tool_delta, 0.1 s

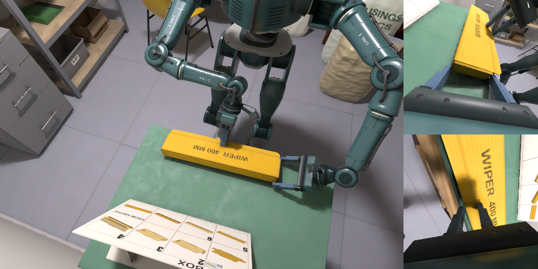R 51 830 442, -20 83 -52, -27 -56 -79, 31. L 237 845 320, -82 51 27, 32 0 95, 89. Base. Camera 871, -3 87 49, 100 4 0

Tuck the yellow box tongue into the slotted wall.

R500499501500500500499 L520500492502499496499
